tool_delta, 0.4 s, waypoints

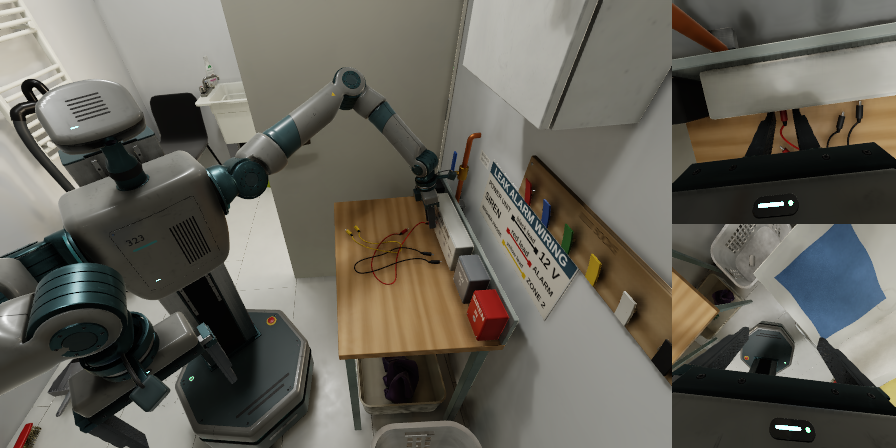R -267 499 171, 0 100 0, -76 0 -65, 128. L 292 793 879, 21 98 1, 3 0 -100, 32. Base. Camera 848, -5 66 75, 100 8 0

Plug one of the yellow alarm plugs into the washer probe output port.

R500501500500500500500 L497500488500500499499 B500500500
